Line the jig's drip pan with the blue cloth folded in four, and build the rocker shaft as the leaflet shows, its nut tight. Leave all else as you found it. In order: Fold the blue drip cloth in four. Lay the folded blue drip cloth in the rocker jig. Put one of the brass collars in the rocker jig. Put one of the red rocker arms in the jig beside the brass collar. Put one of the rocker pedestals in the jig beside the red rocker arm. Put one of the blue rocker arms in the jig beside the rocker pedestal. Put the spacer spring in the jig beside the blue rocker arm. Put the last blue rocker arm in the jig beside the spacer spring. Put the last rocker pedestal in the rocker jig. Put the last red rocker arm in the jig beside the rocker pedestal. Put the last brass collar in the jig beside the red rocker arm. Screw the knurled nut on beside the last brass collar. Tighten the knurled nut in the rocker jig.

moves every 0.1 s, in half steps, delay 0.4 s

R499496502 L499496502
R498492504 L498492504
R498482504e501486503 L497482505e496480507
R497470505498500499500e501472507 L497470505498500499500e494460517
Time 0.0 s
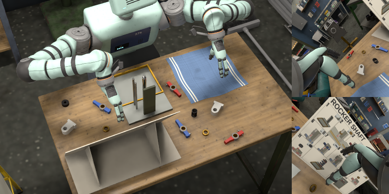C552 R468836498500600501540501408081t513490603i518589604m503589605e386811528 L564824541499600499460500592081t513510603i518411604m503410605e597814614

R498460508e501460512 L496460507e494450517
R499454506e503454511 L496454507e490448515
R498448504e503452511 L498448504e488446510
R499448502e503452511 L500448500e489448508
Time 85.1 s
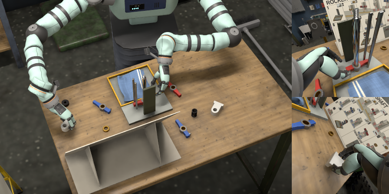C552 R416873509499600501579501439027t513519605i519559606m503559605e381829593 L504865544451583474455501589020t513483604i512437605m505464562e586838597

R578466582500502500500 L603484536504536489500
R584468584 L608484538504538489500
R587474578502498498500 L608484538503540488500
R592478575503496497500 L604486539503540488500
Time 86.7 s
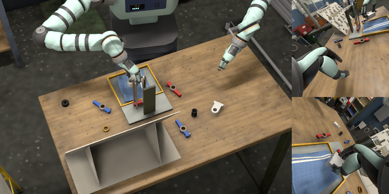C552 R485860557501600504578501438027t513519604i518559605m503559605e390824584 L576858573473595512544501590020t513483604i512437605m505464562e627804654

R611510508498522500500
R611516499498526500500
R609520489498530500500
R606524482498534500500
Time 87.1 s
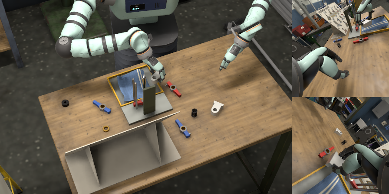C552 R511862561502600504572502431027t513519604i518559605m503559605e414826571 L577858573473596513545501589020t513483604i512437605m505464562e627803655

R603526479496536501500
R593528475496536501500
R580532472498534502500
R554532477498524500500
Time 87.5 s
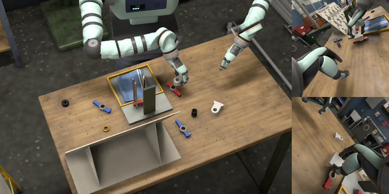C552 R535866560501600503556502417027t513519604i518559605m503559605e443826569 L577858573473596513545500589020t513483604i512437605m505464562e627803655

R528530486496514499500
R508524493
R498514500
R496506501
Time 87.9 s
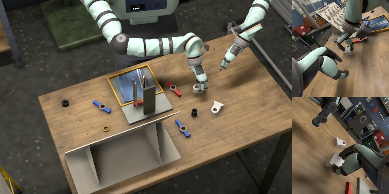C552 R555873554499600502534502406027t513519604i518559605m503559605e470827576 L578858573473596513545500589020t513483604i512437605m505464562e627803655

hold
hold
R498496502
hold
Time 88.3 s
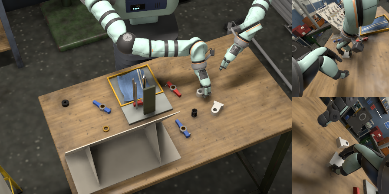C552 R558878553499600500530501405027t513519604i518559605m503559605e475830580 L577858573473596513545501589020t513483604i512437605m505464562e627803655

hold
R496496501 L496498501
R492498500 L494498501
Rt503514497i498490497m501496498
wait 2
Rt501514497i499490498 Lt500501500i500499500
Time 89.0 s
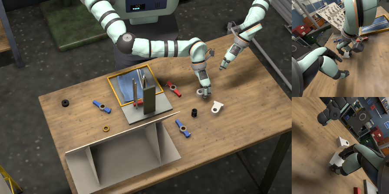C552 R558879553500600500530501405027t513519604i518559605m503559605e475830580 L577858573473596513545501589020t513483604i512437605m505464562e627804655

Rt500507499i500495499m500499500 Lt500507500i500494500
Rt499500500i501500500m500501500 Lt500513500i500488500
Rt500499500i500501500m500501500 Lt500515500i500485500
Rt500498500i500502500m500502500
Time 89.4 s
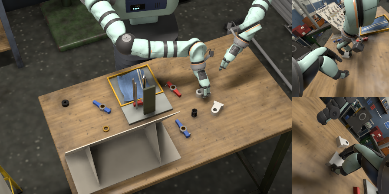C552 R557879553500600500530501405027t514519604i517559605m503558605e475830580 L577858573473596513545501589020t513483604i512437605m505464562e627804654

Rt500498500i500502500m500502500
Rt500497500i500503500m500503500 Lt500503500
Rt499494500i500506500m500506500
Rt499495500
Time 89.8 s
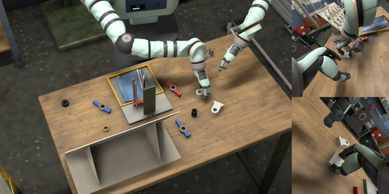C552 R557879553500600500530501405029t514518605i517560605m503559605e475830580 L577858573473596513545501589036t513494604i512427605m505463562e627804654

Rm500504500
Rt499499500
hold
Ri501500500
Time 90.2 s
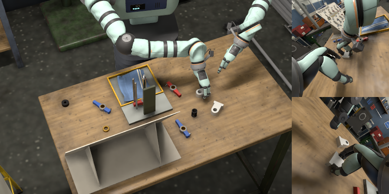C552 R557879553500600500530501405036t514515605i517563605m503563605e475830580 L577858573473596513545501589045t513500604i512421605m505463562e627804654

R497488503
R499474506
R497454503500498498500
R490438498501496496500
R480426488503490495500 L486500499498494491500
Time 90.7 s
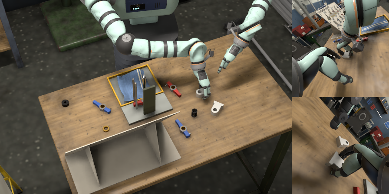C552 R557879553500600500530501405043t513511605i517567605m503567605e475830580 L577858573473596513545501589045t513500604i512421605m505463562e627804654

R469416471504484491500 L471504492492486480500
R454412457505478487500 L454508484488480469500
R441414452507472485500 L442512477486474460500
R433420451509468488500 L435512472485470456500
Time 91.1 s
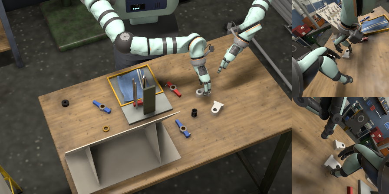C552 R557870553501600501531500405043t513511605i518567605m503567605e473826578 L577858573473595513545501589045t513500604i512421605m505463562e627804654

R431428448508464490500 L433508469483466453500
R427434448508464490500 L435508468486466452500
R422438446508464491500 L439510470490468451500
R415444447506462493500 L442516475494468450500
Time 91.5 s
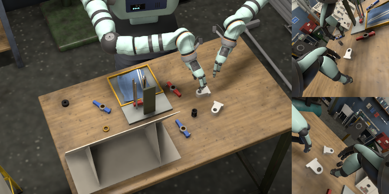C552 R548852545509599505546500411043t513511605i518567605m503567605e458821571 L569861569494600504531499595045t513500604i512421605m505463562e626808646

R411454448506462493500 L446522476497466448500
R405464449505464495500 L451524479500468451500
R400472450504464499500 L459524483502472453500e365450414
R399486456502468500500 L472520486502476462500e380442439
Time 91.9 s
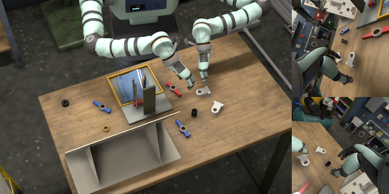C552 R532837533514598515569501427043t513511605i518567605m503567605e443819568 L557864561528596497506501600045t513500604i512421605m505463562e614817617

R397500464502474500500 L486512491502482474500e411458465
R397520474502480500500 L494506499503490486500e450480483
R403536485500486500500
R411546497
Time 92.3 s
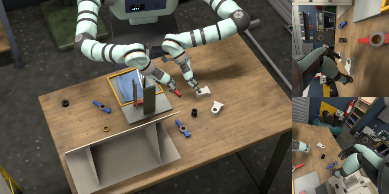C552 R512829521512597523586501450043t513511605i518567605m503567605e435817568 L548870556560580507483504599045t513500604i512421605m505463562e587812593

R419552507 L501498504500500500500
R436546511500502502500
R457536509500504502500 L500496502
R478518508500502502500
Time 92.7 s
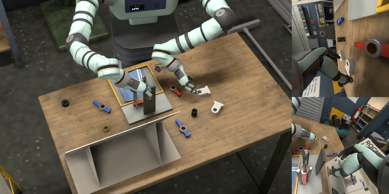C552 R489834515510596525593500464043t513511605i518567605m503567605e425820568 L546871555568572513475506597045t513500604i512421605m505463562e574805588

R495504505
hold
hold
hold
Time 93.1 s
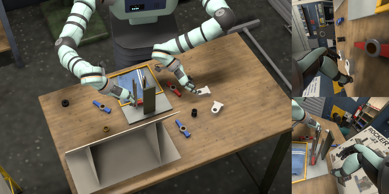C552 R474844516509597524593500463043t513511605i518567605m503567605e413828572 L546871555569572513475506597045t513500604i512421605m505463562e574805588

hold
hold
R503496505 L503498503
hold
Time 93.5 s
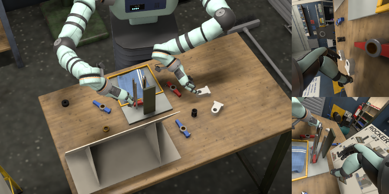C552 R474845516509597524593501463043t513511605i518567605m503567605e412828573 L546871555569572513475506597045t513500604i512421605m505463562e574805588

R503498503
R502498502
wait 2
Lt500501500i501498500m500500504
Lt500504500i503495500m499497519
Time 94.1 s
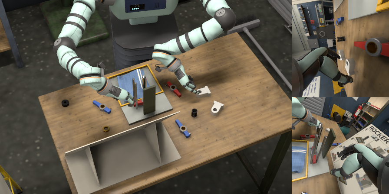C552 R474845516509597524593501463043t513511605i518567605m503567605e413828573 L546872555568572513475505597045t513500604i512421605m505463562e574805588

Lt500508500i504492500m498478537
Lt500509499i504492499m499458537
Li503495499m499450524
Lm500468507
Lm500482501
hold
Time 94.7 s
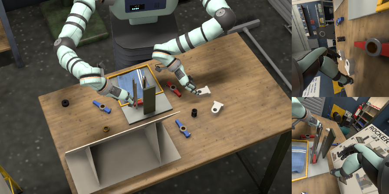C552 R474845516509597524593501463043t513511605i518567605m503567605e413828573 L546872555569572513475506597053t512504604i515416605m504461581e574805588

L503500503t500497501i500503501m500505500
L515512505500496500500t500492501i500505501m500506500
L527526506500492500500t500490501m500504499
L534530505500494500500t500494501m500505500
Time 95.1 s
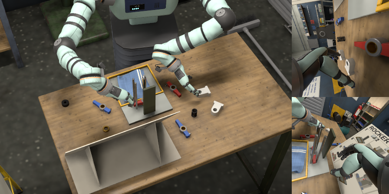C552 R474845516509597524593501463043t513511605i518567605m503567605e413828573 L546872555569572513475506597081t513510603i518412605m504414605e574805588

L536528506500496500500t500496500i500499499
L529524506
L519518506t500499500i500494498m500499500
L509508504500500500500t500494501i500498500m500502500
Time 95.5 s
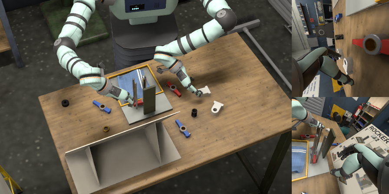C552 R474845516509597524593501463043t513511605i518567605m503567605e413828573 L549875555568572515472505596073t513504605i517418606m504417605e576807589

Lt500489501i500502500m500504500
Lt501486500i500505501m500505500
hold
Lt499508499i501497499m500506500
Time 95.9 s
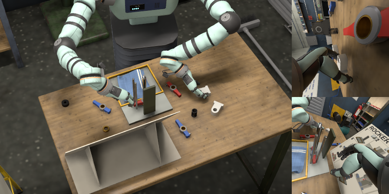C552 R474845516509597524593501463043t513511605i518567605m503567605e413828573 L556881556568571517471505595067t513500605i517420607m504421605e580812590

Lt500503499i501497499
Lt502491500
Lt501488500m500502500
Lt501488500i500501500
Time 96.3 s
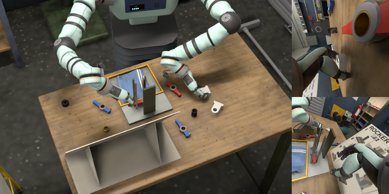C552 R474845516509597524593501463043t513511605i518567605m503567605e413828573 L556881556568571517471505595051t513488605i517423607m504425605e580812590

Lt501488499i500501500
Lt500488499
Lt500488498i500501500
Lt501489498
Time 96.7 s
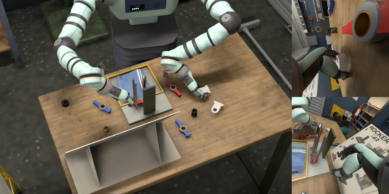C552 R474845516509597524593501463043t513511605i518567605m503567605e413828573 L556881556568571517471505595048t513485605i518420606m504429605e580812590

Lt502489498i500500499
Lt502489497m499502499
Lt501489497m499505499
Lt500489496i500499500m500507499
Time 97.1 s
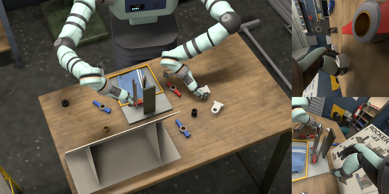C552 R474845516509597524593501463043t513511605i518567605m503567605e413828573 L556881556568571517471505595035t513473604i518421606m504430605e580812590

L500494502t499489496
L502482502t499489496m502507499
L502470502e507488504
L502468502e507488504
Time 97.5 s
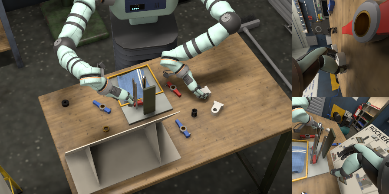C552 R474845516509597524593501463043t513511605i518567605m503567605e413828573 L556881556568571517471505595029t515466603i518421606m503426605e580812590

L502474502e505490503
L502484502
hold
hold
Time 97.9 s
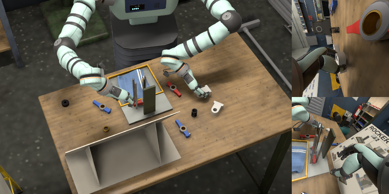C552 R474845516509597524593501463043t513511605i518567605m503567605e413828573 L556878556568572517471505595029t515464603i518420606m503425605e581810590

hold
L488476499500512500500
L475454495500526500500
L463438492500538500500
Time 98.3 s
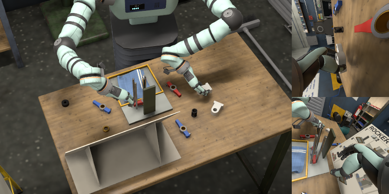C552 R474845516509597524593501463043t513511605i518567605m503567605e413828573 L556875556568572517471505595029t515464603i518420606m504425605e582808591

L455428490500544500500
L451426489502546500500e520500511
L447428489502546500500
L445430488500548500500
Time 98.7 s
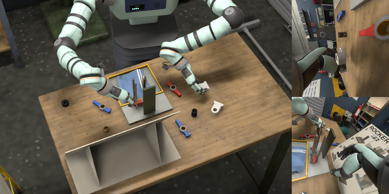C552 R474845516509597524593501463043t513511605i518567605m503567605e413828573 L552869554569572508484505599029t515464603i518420606m504425605e583806591

L443428488498548500500
L443428488500548500500
L441430487500548500500
L437434487498548500500
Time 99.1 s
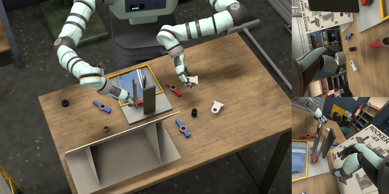C552 R474845516509597524593501463043t513511605i518567605m503567605e413828573 L540853551568572484519504598029t515464603i518420606m504425605e586804593

L434442486498548502500
L432450483500548502500
L430458481500548502500
L431468479500548502500
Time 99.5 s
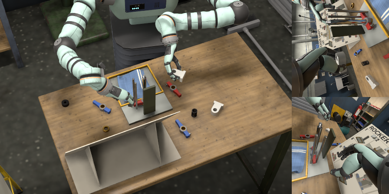C552 R474845516509597524593501463043t513511605i518567605m503567605e413828573 L527838547558571460553504584029t515464603i518420606m504425605e588802594

L433480479500546502500
L441490479497540503500
L455500482499530504500
L473508490500518502500
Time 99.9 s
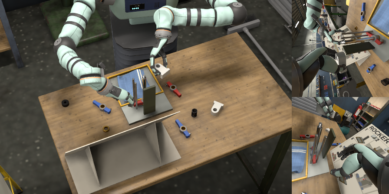C552 R474845516509597524593501463043t513511605i518567605m503567605e413828573 L511828542540571442580504560029t515464603i518420606m504425605e585803593

L489510496500508502500
L496504501500504502500
hold
hold
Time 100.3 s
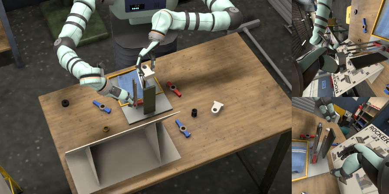C552 R474845516509597524593501463043t513511605i518567605m503567605e413828573 L499827537523572434593505537029t515464603i518420606m504425605e581807591

L502500500497504497500
L504504499493508494500
L506506499493510492500
L506506501493508492500
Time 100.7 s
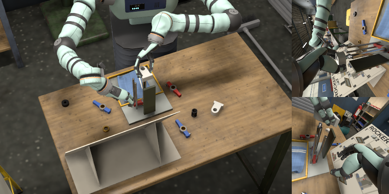C552 R474845516509597524593501463043t513511605i518567605m503567605e413828573 L498828537520571433594506535029t515464603i518420606m504425605e581809590

L503516503
L502526502
L499522504500494500500
L499512504498490500500
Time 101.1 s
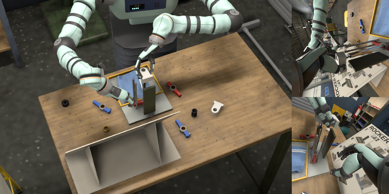C552 R474845516509597524593501463043t513511605i518567605m503567605e413828573 L498829536520568429596503529029t515464603i518420606m504425605e582810591

L500506502496506499500
L500502500496520499500
L502504502497508497500
L499506504495488497500t501490496
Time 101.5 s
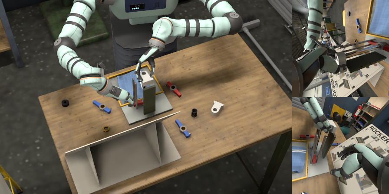C552 R474845516509597524593501463043t513511605i518567605m503567605e413828573 L499834536522566429595502531029t515464603i518420606m504425605e582813591

L497508505496494499500
L497510505496508499500m500507499
L501514506496506499500
L501522504496496499500
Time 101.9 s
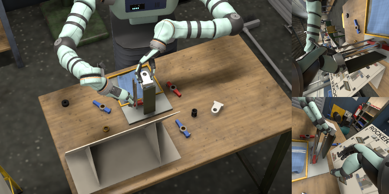C552 R474845516509597524593501463043t513511605i518567605m503567605e413828573 L499836536519564426596501526029t514464603i518420606m504425605e584815591

L497538503
L495554503
L497560503
L500560502
